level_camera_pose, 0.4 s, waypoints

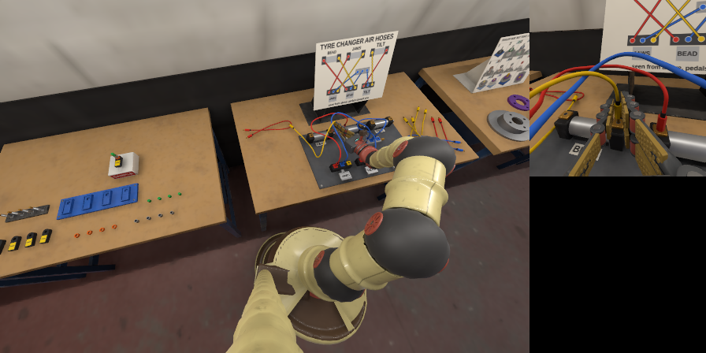R 379 762 644, -46 21 86, 88 -1 47, 12. Base. Camera 865, 0 91 42, 100 0 0
R595690411454521586588499547012 B500500500

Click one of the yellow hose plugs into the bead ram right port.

R595691411454521586588499547000
